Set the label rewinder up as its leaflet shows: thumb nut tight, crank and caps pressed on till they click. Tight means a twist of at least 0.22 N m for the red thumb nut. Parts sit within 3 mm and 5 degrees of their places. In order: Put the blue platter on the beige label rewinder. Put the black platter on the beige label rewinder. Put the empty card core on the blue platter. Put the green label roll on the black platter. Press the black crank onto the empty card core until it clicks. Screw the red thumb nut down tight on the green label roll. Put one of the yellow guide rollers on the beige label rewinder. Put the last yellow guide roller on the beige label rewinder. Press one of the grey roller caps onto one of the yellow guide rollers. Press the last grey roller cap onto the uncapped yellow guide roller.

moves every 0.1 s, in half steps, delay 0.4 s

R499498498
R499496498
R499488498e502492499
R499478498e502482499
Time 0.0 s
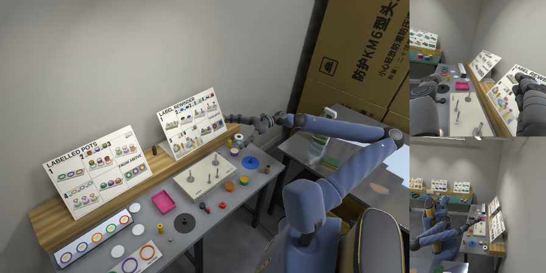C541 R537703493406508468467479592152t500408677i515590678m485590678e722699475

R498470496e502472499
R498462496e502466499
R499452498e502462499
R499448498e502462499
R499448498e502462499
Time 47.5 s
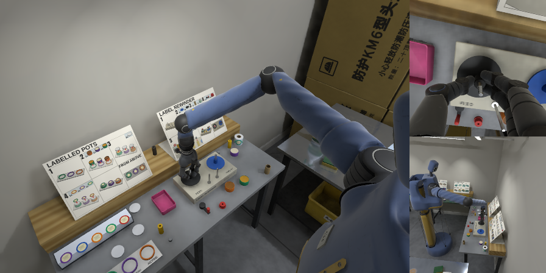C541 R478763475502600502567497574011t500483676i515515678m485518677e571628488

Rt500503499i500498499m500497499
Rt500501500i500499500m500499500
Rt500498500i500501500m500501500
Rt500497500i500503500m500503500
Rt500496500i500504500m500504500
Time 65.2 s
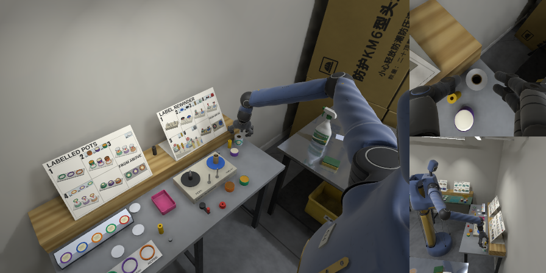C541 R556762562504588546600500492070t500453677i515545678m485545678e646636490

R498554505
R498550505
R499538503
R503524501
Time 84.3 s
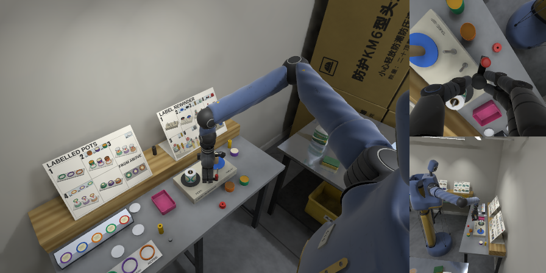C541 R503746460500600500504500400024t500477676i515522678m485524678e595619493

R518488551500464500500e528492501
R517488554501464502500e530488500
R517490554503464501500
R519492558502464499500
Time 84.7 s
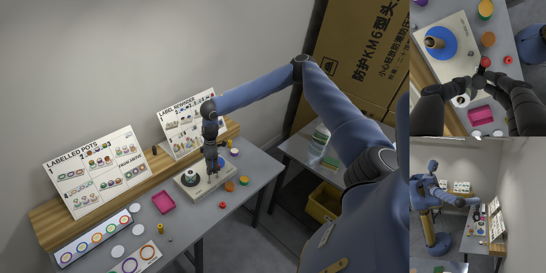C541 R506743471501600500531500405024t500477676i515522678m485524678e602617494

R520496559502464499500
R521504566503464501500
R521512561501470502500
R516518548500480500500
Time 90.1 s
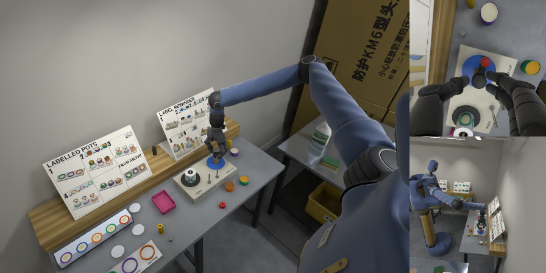C541 R514752507501600503579501439038t500470677i515528678m485530679e612619495

R501448493500498500500
R500430484500492500500e508474498
R501426472500482500500
R506456452499472498500
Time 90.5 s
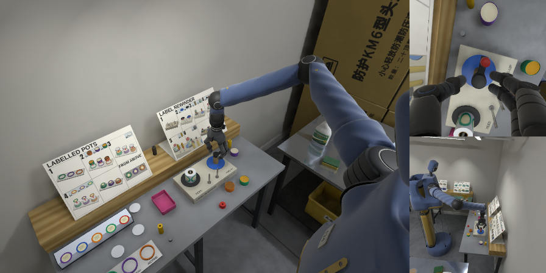C541 R515752507501600503579501439048t500464677i515534678m485535679e612619494

R508494434499466498500
R510514429499464498500
R509516432497462499500
R509516436498462501500e500500500
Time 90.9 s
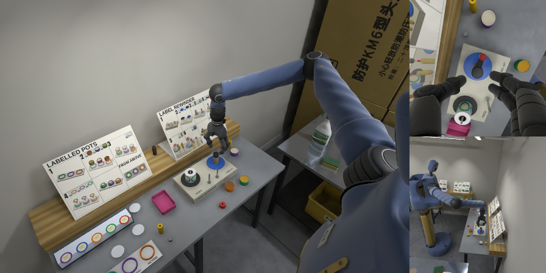C541 R515741505500600503582502442049t500464677i515534678m485535679e616614494

R508514439498462501500e493500499
R507514440498462501500
R507516440497464499500
R507516442498464501500
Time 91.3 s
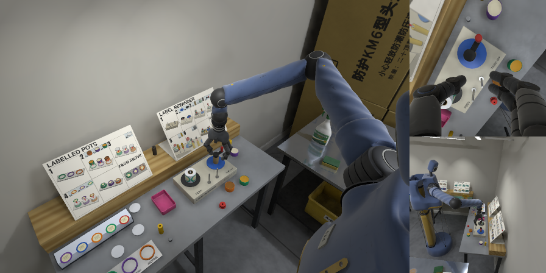C541 R516740490500600502595501468049t500464677i515534678m485535679e617614494

R506516443500464500500
R507518444500464500500
R506518443497462499500e492518502
R508520443497462499500e492530502
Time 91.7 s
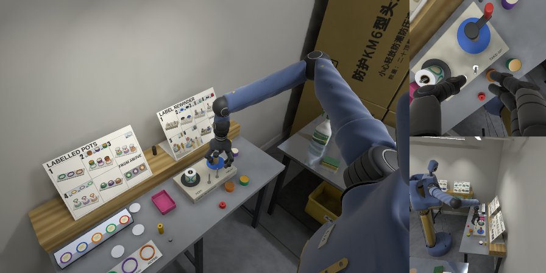C541 R518744477500600502600500496049t500464677i515534678m485535679e615614494

R508522443500464500500
R508524443500464500500
R507528442498462501500
R505532441498464501500
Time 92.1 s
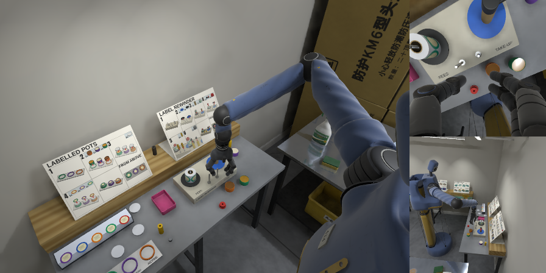C541 R519749465499600501597500525049t500464677i515534678m485535679e613616494

R507538440500464500500
R508542446500466500500
R506542452498470501500
R506534465498480501500
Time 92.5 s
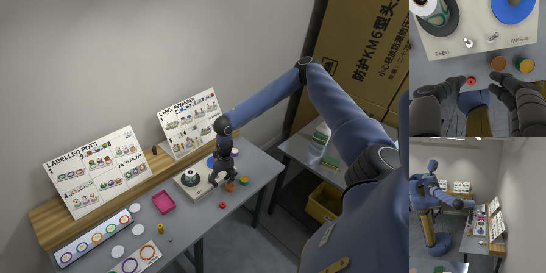C541 R521755454500600501586500551049t500464677i515534678m485535679e608620495

R504524478500492500500e484510500
R503514485500498500500
R502506490
R502502495
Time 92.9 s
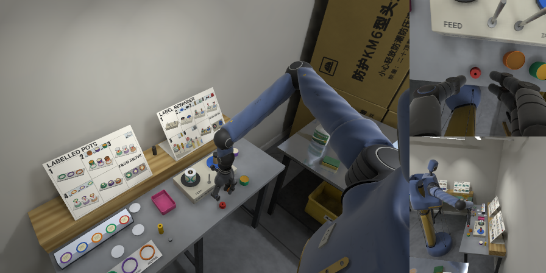C541 R522764442500600500571500571049t500464677i515534678m485535679e600625494

hold
hold
hold
R496514502
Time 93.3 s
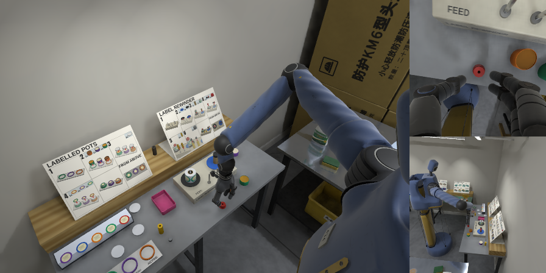C541 R523768439500600500568500574049t500464677i515534678m485535679e597627494

R496534505e502534499
R498540505e509544500
R500536504e512538501
R498526501
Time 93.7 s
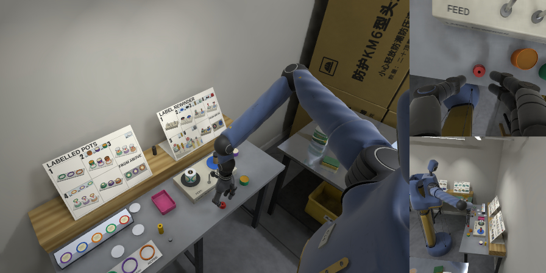C541 R522769439500600500568500574049t500464677i515534678m485535679e597627494

R501518497
R501510497
R501506497
hold
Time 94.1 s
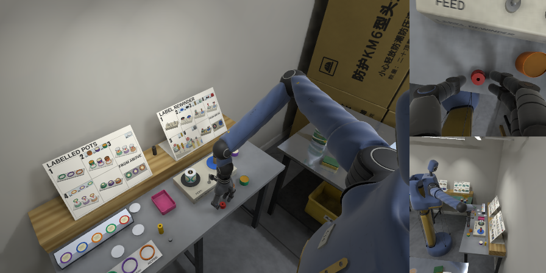C541 R522778441500600500568500574049t500464677i515534678m485535679e597634494

hold
hold
Rt500506500i500494500m500494500
hold
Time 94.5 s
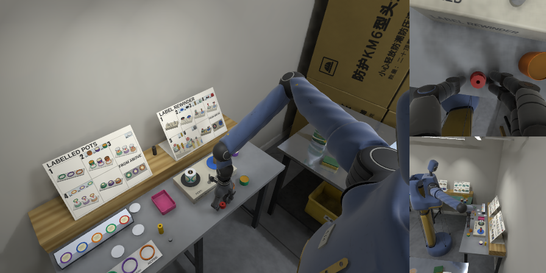C541 R522780441500600500568500573049t500464677i515534678m485535679e596636493

Rt500506500i500494500m500494500
Rt500506500i500494500m500494500
Rt500506500i500494500m500494500
Rt500506500i500494500m500494500
Rt500506500i500494500m500494500
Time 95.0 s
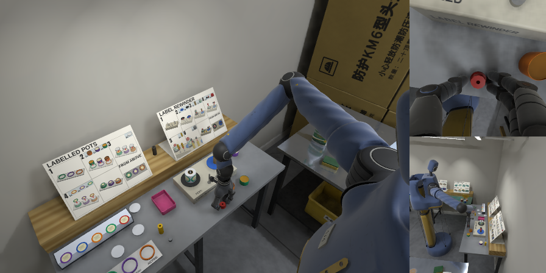C541 R522780441500600500568500574039t500469677i515530678m485530679e596636493

Rt500506500i500494500m500494500
Rt500501499i500494499m500499499
Rt500504498i500498499m500496498
Rt500507497i500497498m500494497
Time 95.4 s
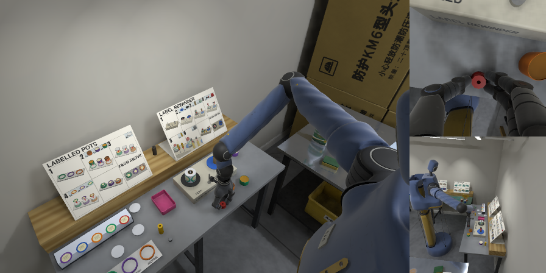C541 R522780441500600500568500574025t500476677i515523678m485523679e596636493

Rt500510497i500495498m500492498
R501494497t500508498i500496499m500494499
R501488497
R499474498i500495499m500493498
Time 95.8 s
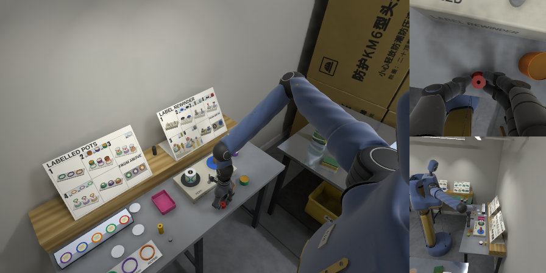C541 R522780441500600500568500573022t500477677i515520678m485522678e596636493

R497456499i500494498
R495434503m500492497
R489414508t500508497e514458501
R474408519t500509497m500492497e508454502
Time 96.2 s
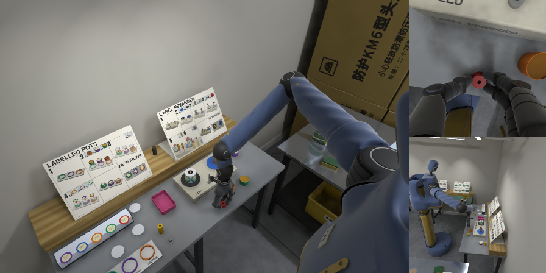C541 R522779441500600500568500574021t500478677i515520678m485522679e597636493

R454414533499498498500t500510497i500493498e493458499
R439430546m500491498e480466497
R430444555e470474495
R425454560m500491497e469478496
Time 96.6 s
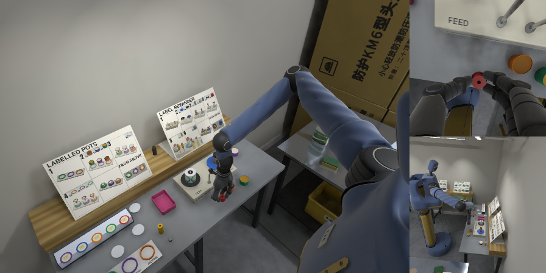C541 R519764442499600500568500574020t500478677i515520678m485522678e600630494

R422458562e458478493
R425468558e452488491
R426472557503498501500e455490492
R436482550e454492490
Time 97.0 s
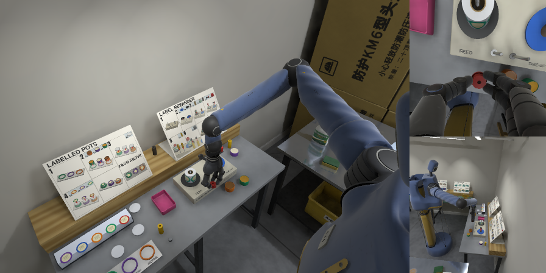C541 R506750454500600499567500574020t500478677i515520678m485522679e597622494

R452494537
R471500522
R489498508
hold
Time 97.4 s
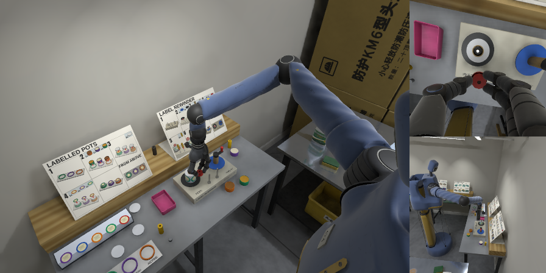C541 R489744467500600499567500575020t500478677i515520678m485522678e587617492

hold
hold
hold
hold
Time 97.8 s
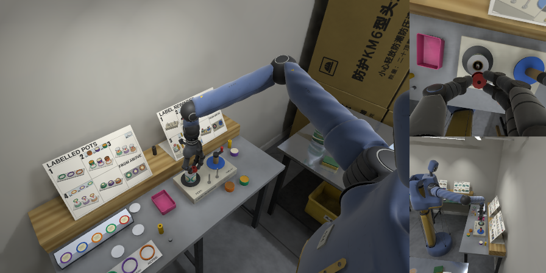C541 R484744472500600500567500575020t500478677i515520678m485522678e582617491

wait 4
R489498506
R477500512503500501500
R476502510
R482504509504500503500
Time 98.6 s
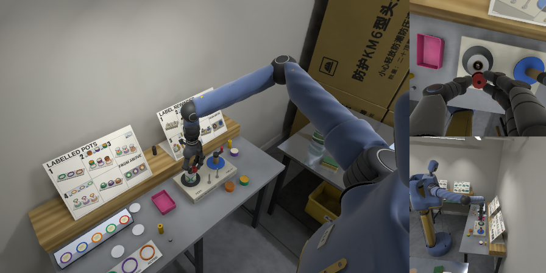C541 R484744472500600500567500575020t500478677i515520678m485522678e582617491

R489506506
R496510500
R500512496
R501514497
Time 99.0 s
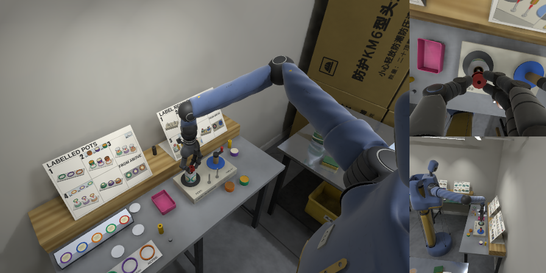C541 R480745474500600501566499575020t500478677i515520678m485522678e579617490

R501514497
R501512497
R501506497
hold
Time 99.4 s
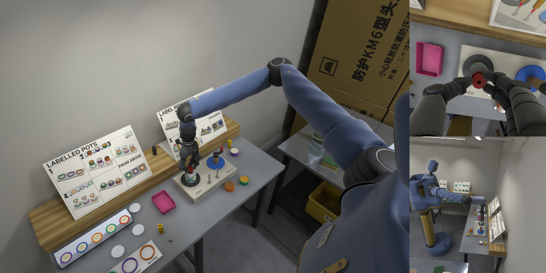C541 R478748475499600502566499575020t500478677i515520678m485522678e577619490

hold
R502496499500542500500
R500496500500584500500e501520502
R500498500499598503500
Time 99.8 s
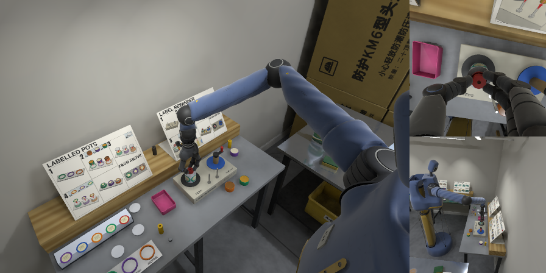C541 R478751475499600502566499575020t500478677i515520678m485522678e577620490

R500496500499598503500
R503496501501600502500
R502498499500600500500
R502496499499600503500e501512502
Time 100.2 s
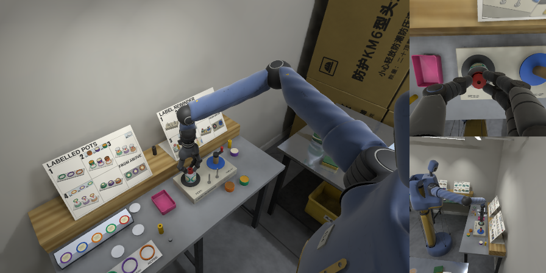C541 R478751475499600502586499551020t500478677i515519678m485521678e577622490

R502496499499598503500
R503498501499598503500
R503498501499598503500
R503496501501596502500e500518500
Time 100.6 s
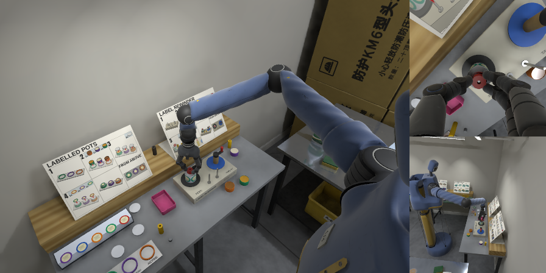C541 R478751476499600503599501489020t500478677i515520678m485522678e579627491

R502498499500596500500
R502498499499596503500
R504496498499594503500
R504498498501594502500e500514500
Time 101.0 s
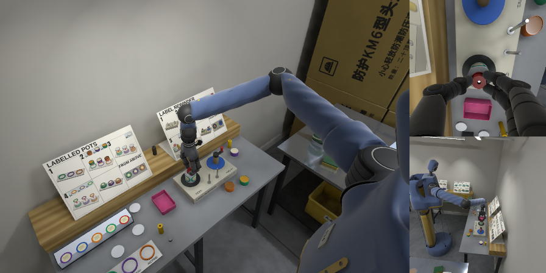C541 R479751476499600502558502419020t500479677i515520678m485522678e581631491

R502498499501594502500
R501496497501594502500
R501496497501594502500
R502498499501594502500e502514499
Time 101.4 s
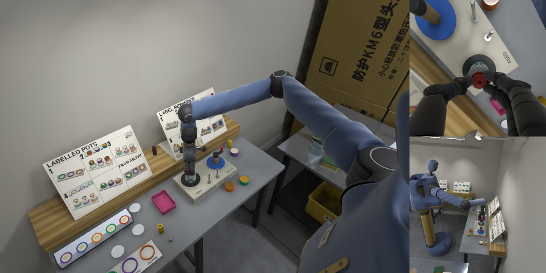C541 R479751476499600502490502401020t500479677i515521678m485523678e582634491

R502498499501594502500
R502498499501594502500
R502498499501596502500e502514499
R502496499501596502500
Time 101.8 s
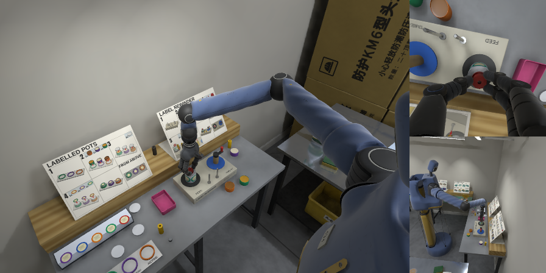C541 R480751476499600502427501431020t500479677i515521679m485523678e583637491

R500496500501594502500
R500498500501594502500i500491497m500491498
R502496499501594502500e502512499
R502498499501594502500
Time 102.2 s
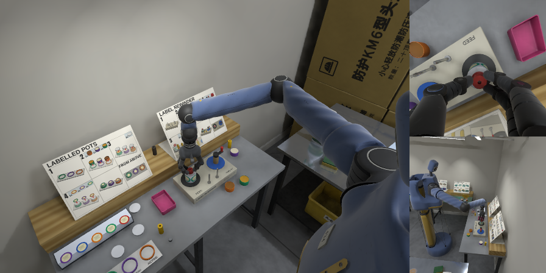C541 R480751475499600502400499495020t500479677i515521679m485522678e584640491

R502498499501592502500
R503496501500558500500
R503496501500522500500
hold
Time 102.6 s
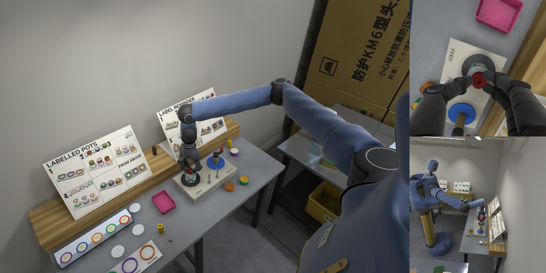C541 R479751474499600502421498561020t500479677i515520678m485522679e584643491

hold
R504498500t500505498i500496498m500496499e498490501
R504498500500496500500t500501500i500499500m500499500e496480502
R504498500500494500500t500499500i500501500m500501500e494482501
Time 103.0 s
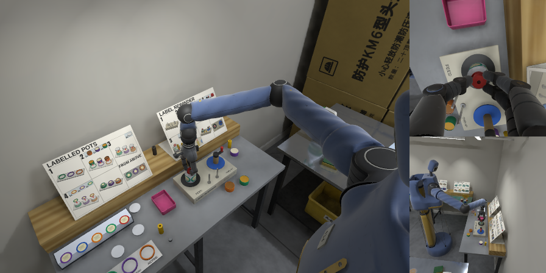C541 R479751474499600502455498589020t500478677i515520678m485521679e584645490

R504498500502492499500t500498500i500503500m500503500e496488500
R504498498502488499500t500497500i500504500m500504500e496488500
R503496496500480500500t500494500i500507500m500507500e494478501
R503496496500456500500t500494499i500508499m500505499e489468501
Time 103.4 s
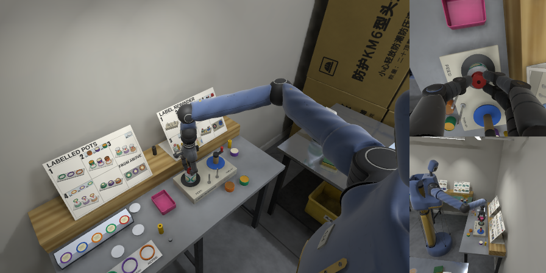C541 R479751474499600502455498589021t500478677i515520678m485521679e584643491

R502494499502432499500t500496499
R502496499501418497500t500499499i500502500
R504496498501412497500
R502496499500408500500e496488500
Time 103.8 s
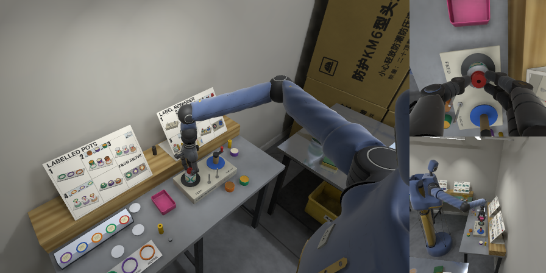C541 R479751475499600502447498585030t500473678i515525678m485526679e583639491

R502496499500406500500i500499500
R502496499502406499500
R502498499501404497500e490484498
R498496501501404497500
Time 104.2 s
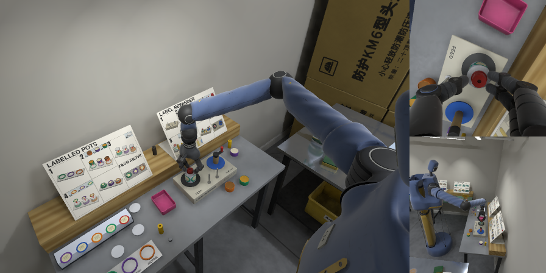C541 R480751475499600502413498549037t500469677i515530678m485529678e582635491

R497494499502404499500
R500496500502406499500e493488499
R500496500501406497500
R499496498501406497500e487486498
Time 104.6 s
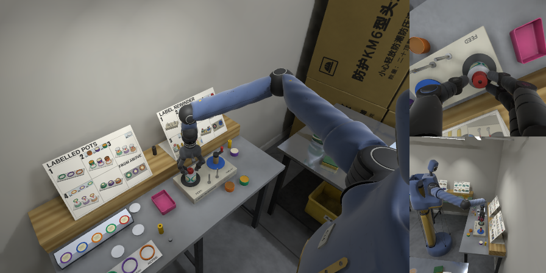C541 R480751476499600502404500472037t500470676i515529678m485529678e582631491

R498496496502406499500
R499498498502404499500e493484499
R499496498502406499500
R498496496501408497500
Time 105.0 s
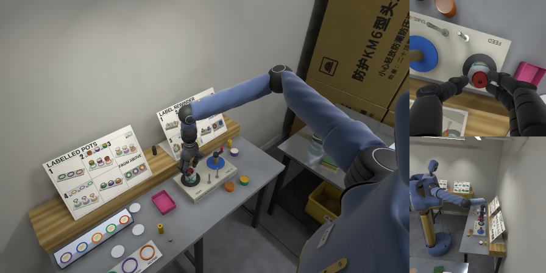C541 R480751476499600502447502415037t500470676i515529678m485529678e580627491

R500498496501410497500e486486496
R496496497500410500500
R498496496500408500500
R500496496502404499500
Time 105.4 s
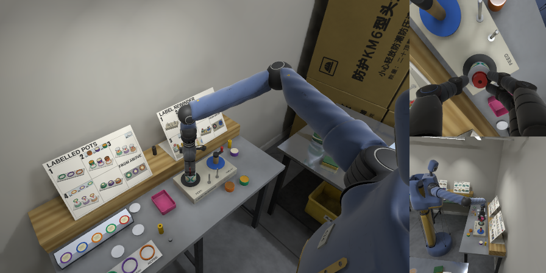C541 R479751476499600503515503401037t500470676i515529678m485529678e579623490

R499494494502402499500
R499496494501402497500
R499498494501402497500
R499496494502400499500
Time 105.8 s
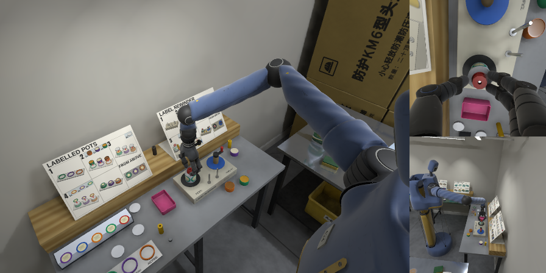C541 R479751476499600502575502434037t500470676i515529678m485529678e577619490

R502496495502402499500e488478495
R503496494501402497500
R502496495499400498500
R502498495499400498500e487478493
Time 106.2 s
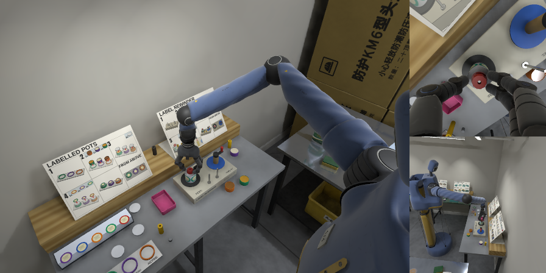C541 R478751476499600502600501492037t500470676i515529678m485529678e574616489

R503496496502400499500
R503494496502402499500
R503496496502404499500
R504498495500436500500
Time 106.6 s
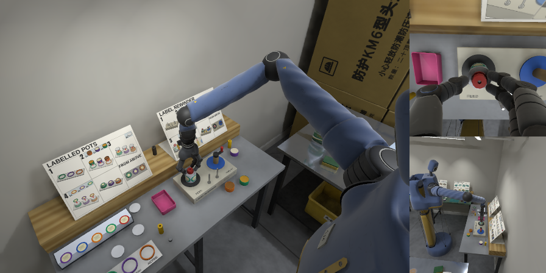C541 R478751475499600502572499570037t500470676i515529678m485529678e572611488

R503496496500474500500
hold
hold
R501496497500502500500t500502500i500497500m500498500
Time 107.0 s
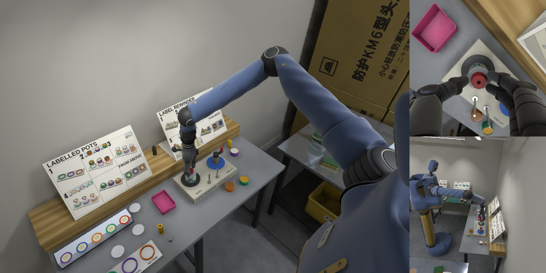C541 R479751475499600503506497600037t500470676i515529678m485529678e570605486

Rt500505500i500495500m500495500e502516504
R501498497500502500500i500495500e506526506
R501498497t500504500i500495500m500495500e505522504
R501498497500504500500t500504500i500495500m500495500e501514502
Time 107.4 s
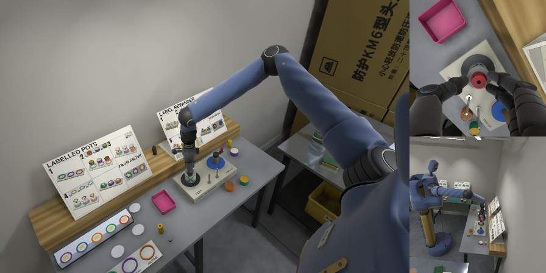C541 R479751475499600502494498600037t500470676i515529678m485529678e570604486

R501496497500506500500t500504500i500495500m500495500e498510501
R500496496500510500500t500499500i500495500m500499500e498508501
R500496496500522500500t500501500i500499500m500499500e498510501
R499496498500552500500t500505498i500497498m500495498
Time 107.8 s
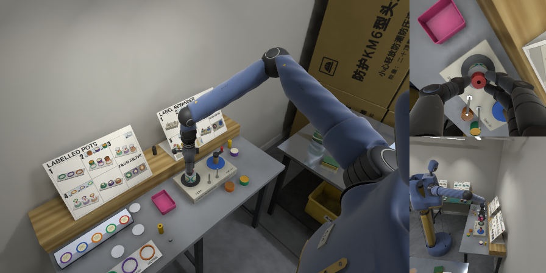C541 R479751475499600502495498600027t500475676i515524678m485524678e571607487

R499496498501582502500t500510497i500493497m500492497
R499498498501596502500t500512496i500491497m500490497
R499496498499598503500t500510496
R500496500499598503500m500490497e510526506
